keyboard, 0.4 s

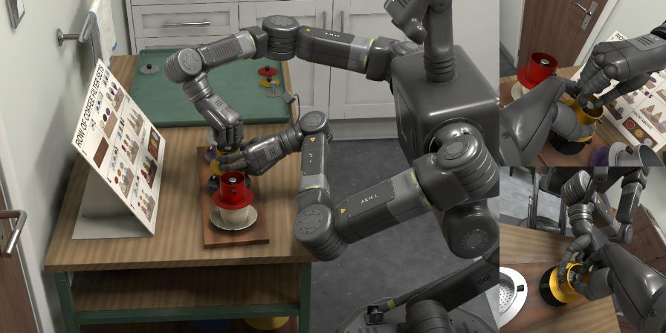R -76 954 1520, 0 100 0, 86 0 -51, 7, tips 15 31 124, 15 63 125, 6 43 74, -10 40 66, -21 39 59. L -75 981 1519, -80 41 45, 49 0 87, 50, tips 15 -13 124, 24 -78 126, 6 -79 125, -10 -43 56, -22 -42 51. Base. Camera 1099, -1 56 83, 100 2 0

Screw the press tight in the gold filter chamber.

R> d1 f3 e2 x7 thumb 1 6 -2 index 1 -6 -2 middle 0 0 -1 L> x15
